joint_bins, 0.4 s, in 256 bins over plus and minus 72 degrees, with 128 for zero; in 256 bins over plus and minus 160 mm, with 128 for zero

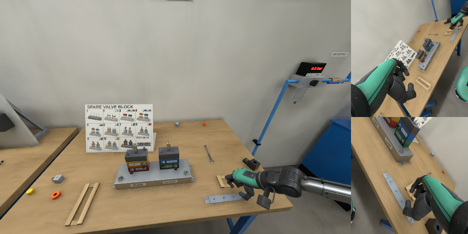R joints 74 92 -106 124 57 -26 18, 364 -299 67, -1 0 -100, 88 48 -1, 12, tips 17 28 107, 18 66 108, 7 44 74, -10 40 66, -21 39 60. L joints 6 69 54 132 108 -109 9, 270 328 446, 0 0 -100, -86 51 0, 12, tips 17 -28 106, 17 -67 108, 6 -44 74, -10 -40 66, -21 -39 59. Torso joints 321. Base. Camera 114 -11 601, 85 -10 -52, -11 -99 1

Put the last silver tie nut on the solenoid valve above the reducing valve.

123 132 128 118 162 136 85 33 128 128 128 128 128 128 128 128 128 128 128 128 128 128 128 128 128 128 128 128 128 128 33 128 128 128 128 128 128 128 128 128 128 128 128 128 128 128 128 128 128 128
